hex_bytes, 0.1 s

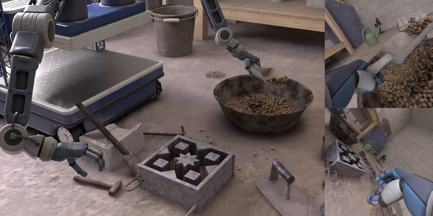R -217 632 897, 47 88 4, 88 -47 7, 40, tips 12 13 104, 18 66 105, 3 66 105, -10 67 102. L 365 684 1613, 8 88 -47, -99 11 4, 0, tips 14 -42 99, 14 -50 103, 5 -30 64, -8 -27 58. Camera 830, -2 45 89, 100 4 0

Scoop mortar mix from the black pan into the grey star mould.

800800800800800800813800800800800800800800800800800800800800800800800800800FFF7FE80F80C7F47F580E800800800800800800
